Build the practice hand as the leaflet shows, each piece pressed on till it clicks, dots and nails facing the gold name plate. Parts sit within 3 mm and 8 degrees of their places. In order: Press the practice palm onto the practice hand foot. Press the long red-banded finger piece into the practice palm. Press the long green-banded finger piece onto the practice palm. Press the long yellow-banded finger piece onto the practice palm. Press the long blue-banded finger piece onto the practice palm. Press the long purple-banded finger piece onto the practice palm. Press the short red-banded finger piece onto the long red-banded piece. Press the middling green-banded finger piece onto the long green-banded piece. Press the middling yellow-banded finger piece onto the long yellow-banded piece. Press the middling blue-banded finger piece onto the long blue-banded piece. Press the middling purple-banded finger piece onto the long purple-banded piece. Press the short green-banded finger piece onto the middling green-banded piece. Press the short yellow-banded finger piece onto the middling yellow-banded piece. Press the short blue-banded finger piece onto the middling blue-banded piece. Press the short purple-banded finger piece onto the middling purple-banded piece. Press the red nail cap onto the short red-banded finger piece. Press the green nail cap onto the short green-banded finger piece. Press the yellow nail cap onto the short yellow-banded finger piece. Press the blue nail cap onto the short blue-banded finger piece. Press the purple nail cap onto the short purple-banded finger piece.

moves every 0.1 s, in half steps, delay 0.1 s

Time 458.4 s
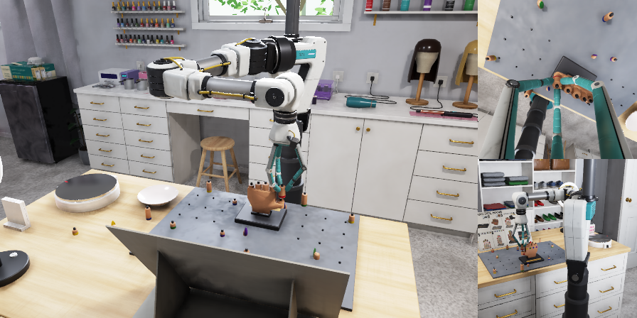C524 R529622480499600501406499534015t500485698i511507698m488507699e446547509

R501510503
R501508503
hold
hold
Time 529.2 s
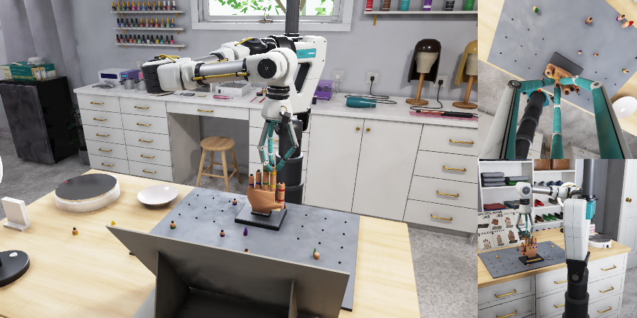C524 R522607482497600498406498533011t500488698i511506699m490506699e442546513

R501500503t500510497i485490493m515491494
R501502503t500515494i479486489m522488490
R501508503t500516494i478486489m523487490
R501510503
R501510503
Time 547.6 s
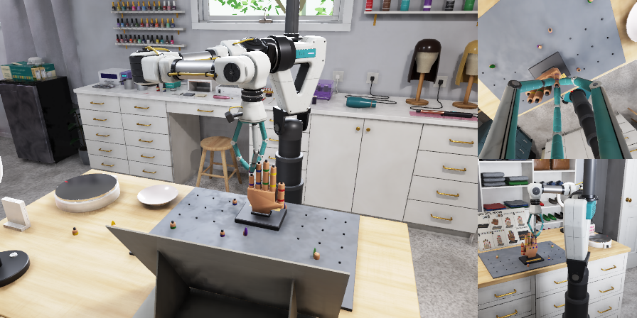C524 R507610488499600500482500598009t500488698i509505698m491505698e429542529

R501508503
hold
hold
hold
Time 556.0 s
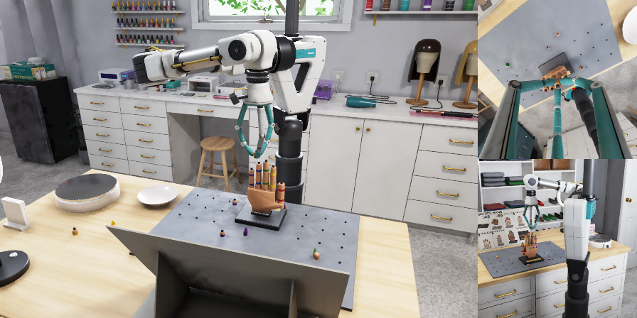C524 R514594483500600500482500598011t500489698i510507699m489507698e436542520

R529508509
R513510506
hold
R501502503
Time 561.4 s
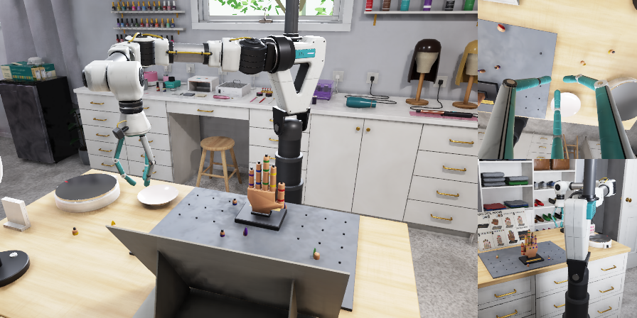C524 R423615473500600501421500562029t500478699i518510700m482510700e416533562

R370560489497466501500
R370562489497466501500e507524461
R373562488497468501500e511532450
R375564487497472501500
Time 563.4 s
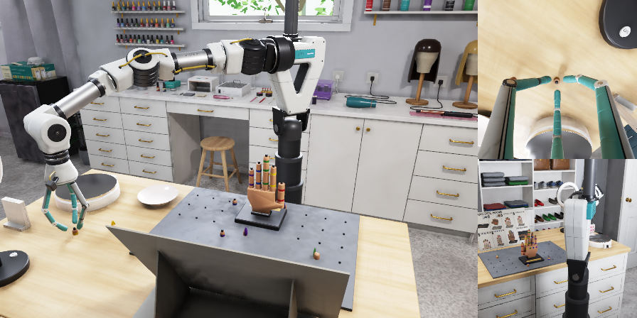C524 R376646468500600500406500533029t500478699i518510700m482510700e423543541

R506518505t500504500m504497500
R506508505t500504500i495497500m504497500
Rt500504500m504498500
Rt500504500i498499500
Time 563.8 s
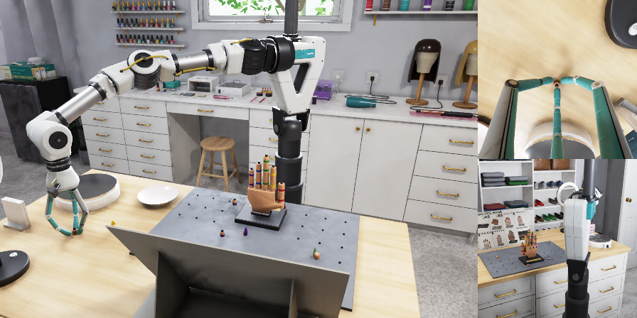C524 R376651468500600500406500533016t500484699i512507700m487507700e424545539

Rt500503499i495498498m505498498
R508490506t500506498i490494496m509495496
R508486506t500509496i486491494m514492494
R508472506i487492495
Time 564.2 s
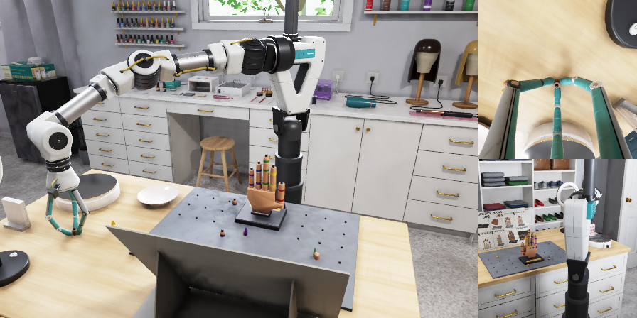C524 R376651468500600500406500533012t500486699i510506699m490506699e424545539

R505460507t500509497m512492495
R506444505
R505440507
R505452507
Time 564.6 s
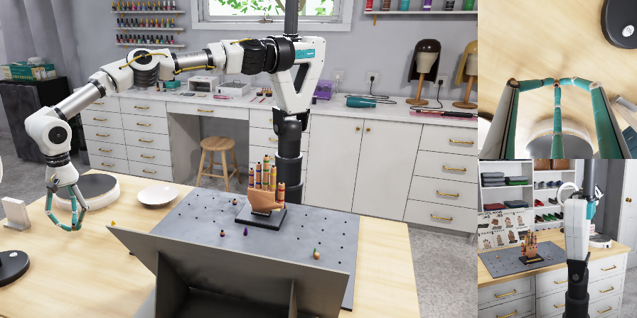C524 R376645468500600500406500533011t500486698i509505699m490506699e422542543

R506470505
hold
R506494505i489493495m511491495
hold
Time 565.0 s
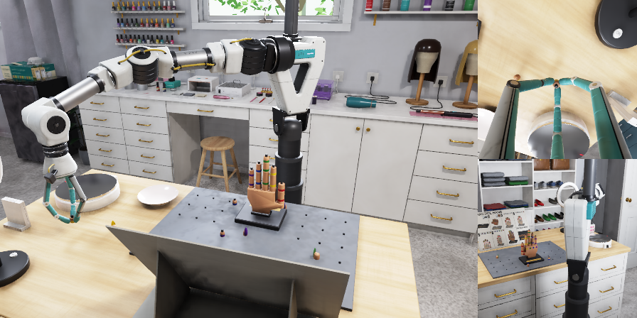C524 R376640468500600500406500533011t500486698i509505699m490506699e422542544

hold
R522478506
R543458507
R574438511
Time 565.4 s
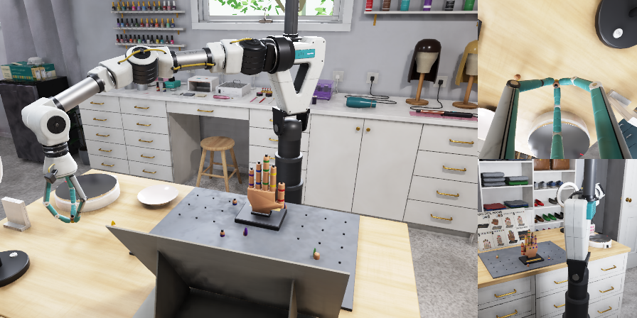C524 R376640468500600500406500533011t500486698i509505699m490505699e421541544

R598426513e480482555
R617424516
R626424514
R630428515
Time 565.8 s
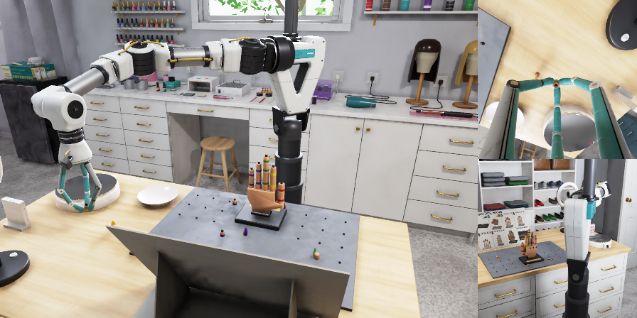C524 R392628470500600499406500533011t500486698i508505698m490505699e417536557

R631430514
R633432515t500510497i490493496m510491496
R635434514e498498508
R635438514
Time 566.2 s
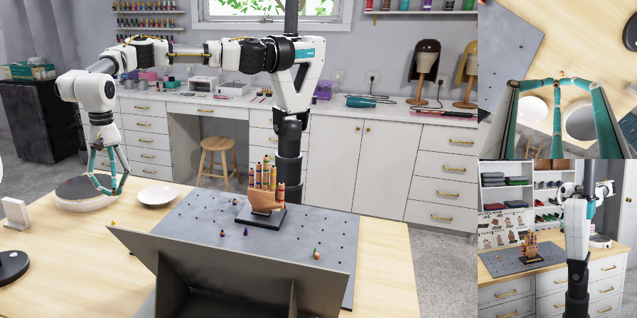C524 R411618472499600499406500533011t500486698i508505698m490505699e416534562

R637440514
R637442514
R637442514m511490495
R637444514
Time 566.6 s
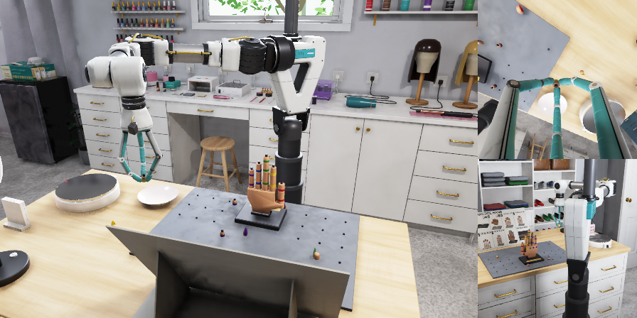C524 R435608474499600499406500533011t500486698i508505698m490505699e416533562

R637446514e509514458
R640448514
R642450514
R642452514
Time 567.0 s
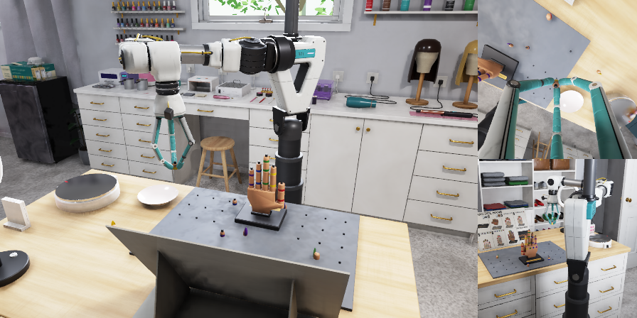C524 R458599476500600499406500533011t500486699i508505698m489505699e418535554

R643456517
R643458517
R643462517i492493497
R643466515
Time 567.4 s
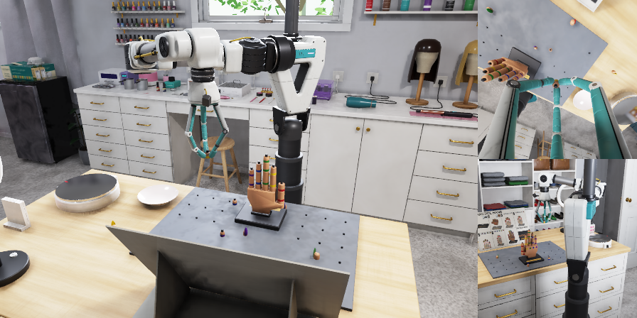C524 R481592478500600500406500533011t500486699i508505698m489505699e423537540

R643472515
R645480516
R645492516
R636514516
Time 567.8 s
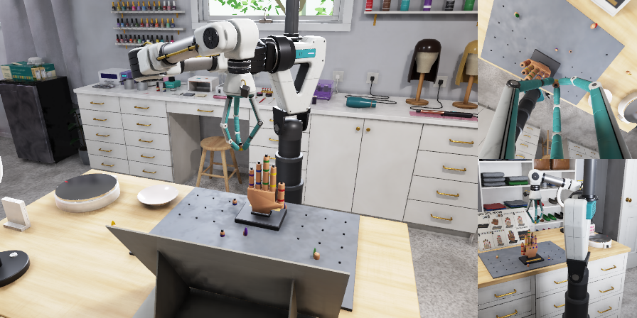C524 R504588480500600500406500534011t500486699i508504699m490505699e434540523

R617538514e557516432
R581554512
R545558508
R519544507
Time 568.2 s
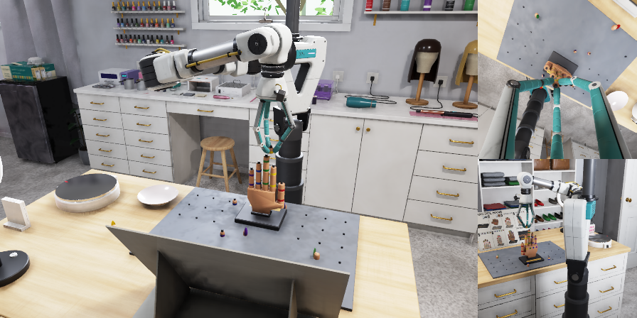C524 R521593482499600500406499534011t500486699i508504699m490505699e442543513

R505528504
hold
hold
hold
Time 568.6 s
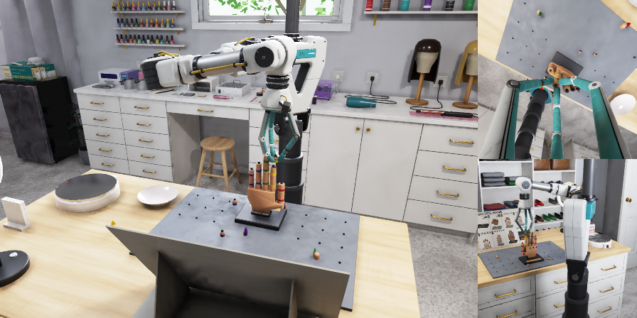C524 R523600482500600500406500533011t500486699i508504699m490505699e442544513

R503498504
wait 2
R498500504
R496502503502500501500
R494504504503500499500i493493497
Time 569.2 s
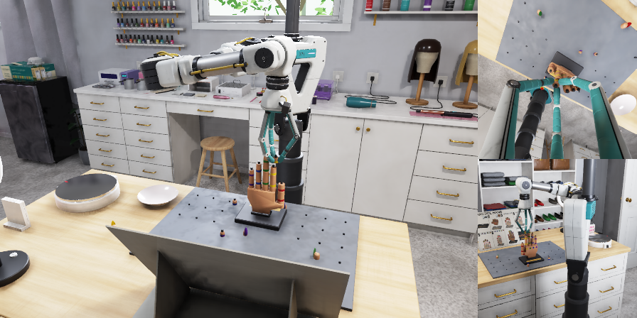C524 R523600482500600500406500533011t500486699i508504699m490505699e442544513

R495504502
R496508503503500499500
R498510504
R500510504
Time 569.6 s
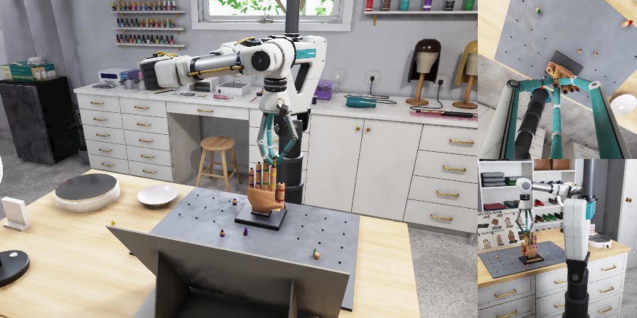C524 R522601482501600502406500533011t500486699i509504699m490505699e441544514

R501508503
hold
hold
hold
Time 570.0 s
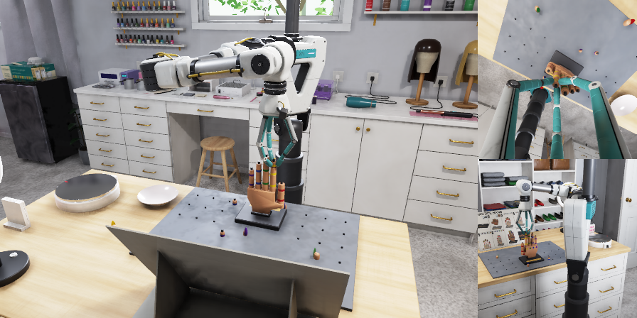C524 R522603482500600502406500533011t500486699i509504699m490505699e441545514

hold
R503500504t499517494i486489493m517486492
R503502504t499519493i482487491m520484490
R501508503t499519493
R500510504
R500510504t499518493
